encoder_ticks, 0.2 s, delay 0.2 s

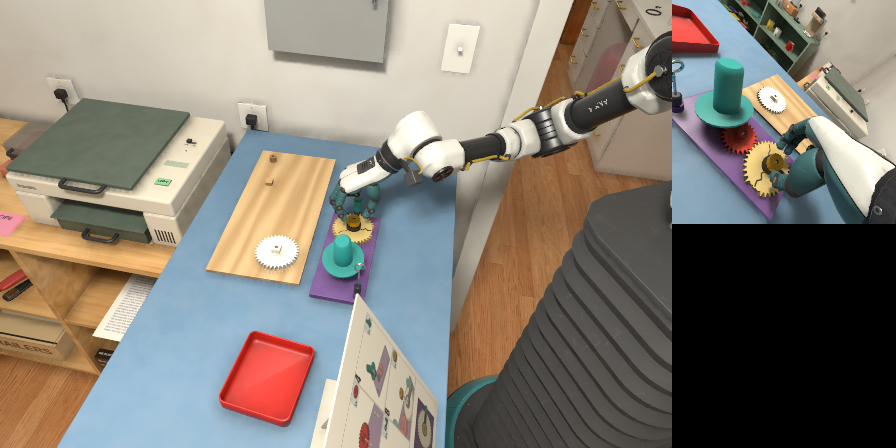R joints -7 39 111 21 -65 31, 430 -413 70, 4 0 -100, 97 -26 4, 33, tips 15 23 124, 24 71 125, 6 70 125, -10 41 65, -22 40 58. Torso joints 441. Base. Camera 700 273 783, -22 -67 -71, -95 30 2
1969,2494,3313,2281,1309,2402,33,15,23,124,24,71,125,6,70,125,-10,41,65,-22,40,58,441,0,0,2048

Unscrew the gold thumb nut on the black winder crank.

2121,2237,3202,1845,1034,2739,33,16,22,124,24,71,125,6,70,125,-10,40,66,-21,39,60,441,0,0,2048
